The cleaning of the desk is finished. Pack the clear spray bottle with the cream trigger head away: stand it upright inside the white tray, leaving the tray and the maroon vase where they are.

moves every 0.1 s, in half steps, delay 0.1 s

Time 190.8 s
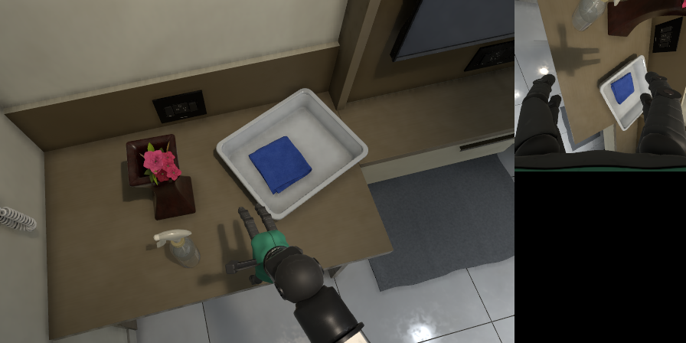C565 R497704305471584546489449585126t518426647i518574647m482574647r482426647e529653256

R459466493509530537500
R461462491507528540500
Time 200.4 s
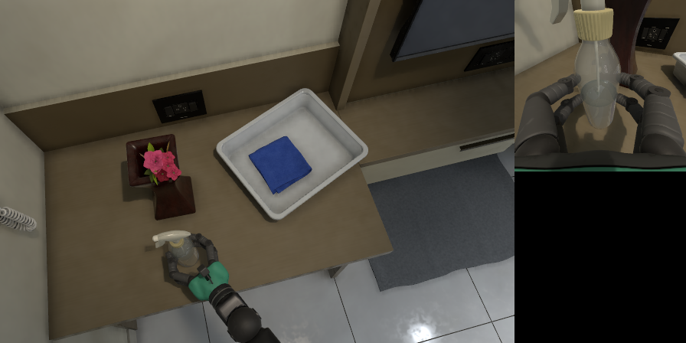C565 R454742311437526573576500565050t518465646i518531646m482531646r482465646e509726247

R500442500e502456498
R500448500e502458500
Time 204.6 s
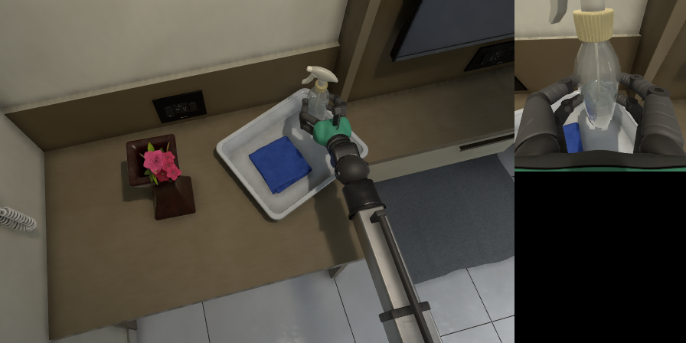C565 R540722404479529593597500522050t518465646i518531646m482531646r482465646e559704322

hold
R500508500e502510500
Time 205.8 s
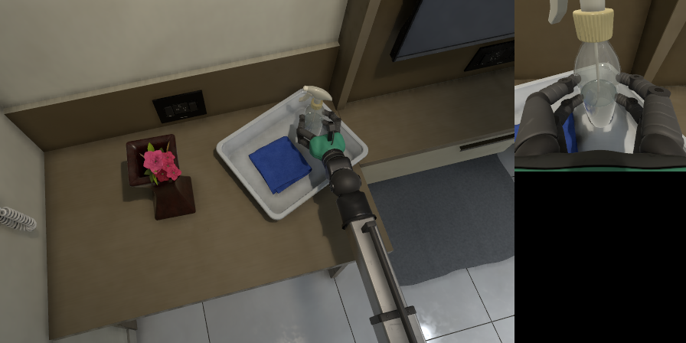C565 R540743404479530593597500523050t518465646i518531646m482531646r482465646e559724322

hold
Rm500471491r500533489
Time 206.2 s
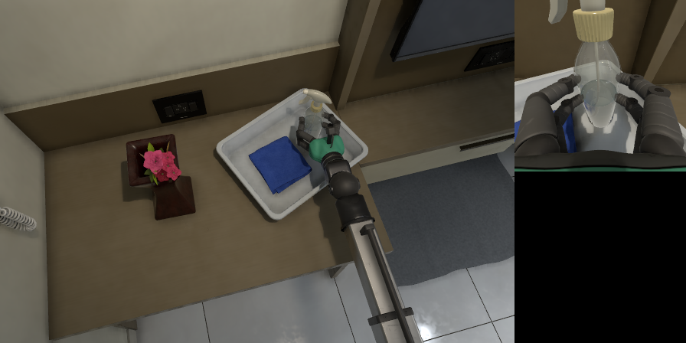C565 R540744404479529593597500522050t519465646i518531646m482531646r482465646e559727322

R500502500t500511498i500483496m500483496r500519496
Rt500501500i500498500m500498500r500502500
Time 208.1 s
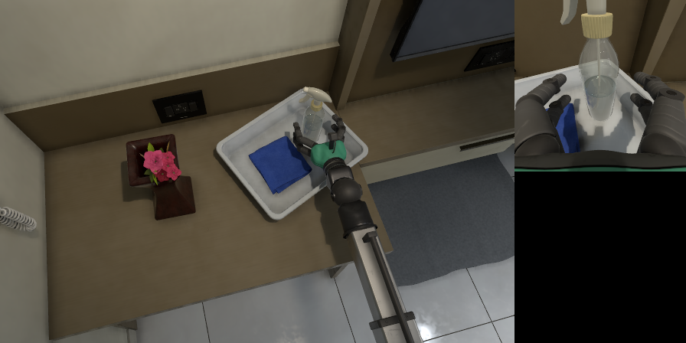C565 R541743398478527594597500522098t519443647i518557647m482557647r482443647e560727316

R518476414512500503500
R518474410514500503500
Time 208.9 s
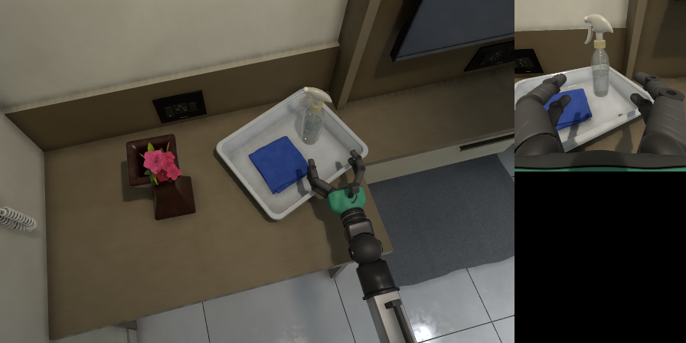C565 R548734366478510597597500522098t519443647i518557647m482557647r482443647e568727282

hold
hold
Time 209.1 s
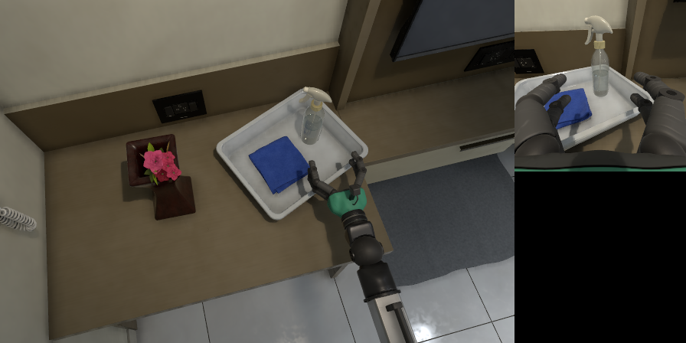C565 R548733365478510597597500522098t519443647i518557647m482557647r482443647e568727281

hold
hold
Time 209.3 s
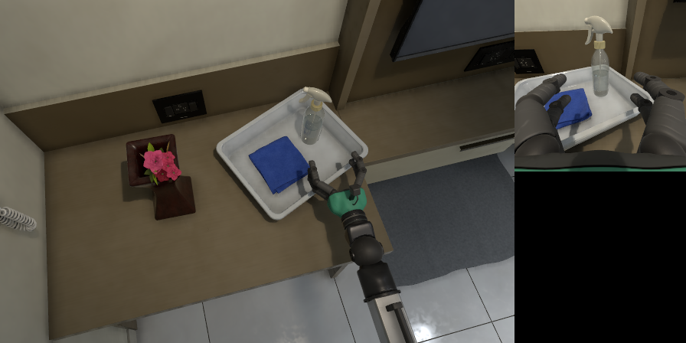C565 R548733365478510597597500522098t519443647i518557647m482557647r482443647e568727281

hold
hold
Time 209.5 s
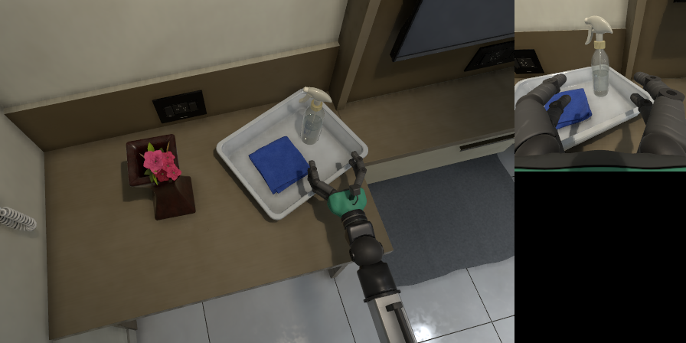C565 R548733365478510597597500522098t519443647i518557647m482557647r482443647e568727281

hold
hold
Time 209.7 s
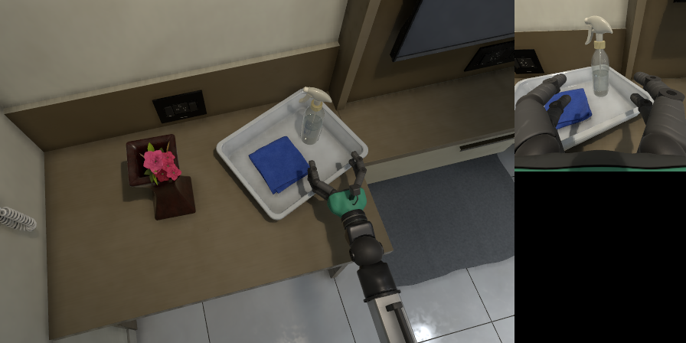C565 R548733365478510597597500522098t519443647i518557647m482557647r482443647e568727281

done
